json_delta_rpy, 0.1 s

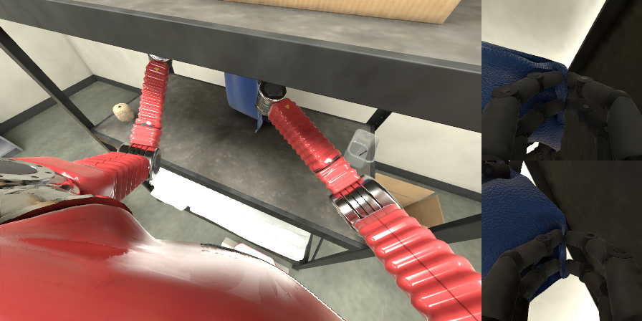R 672 225 1250, 84 43 33, -14 -43 89, 0, tips 20 -5 147, 18 11 146, -18 9 144, -18 -8 146. L 699 378 1233, 89 -44 10, 4 30 95, 1, tips 16 10 147, 18 -7 143, -18 -5 143, -18 10 147. Head 25 54. Camera 86 31 1435, 53 24 -81, 42 -91 0

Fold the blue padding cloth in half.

{"right": {"position": {"x": 3.1, "y": 2.1, "z": 3.4}, "rotation": {"roll": -1.2, "pitch": -1.7, "yaw": -0.1}}, "left": {"position": {"x": 3.7, "y": 2.9, "z": 1.8}, "grip": 0.00}}
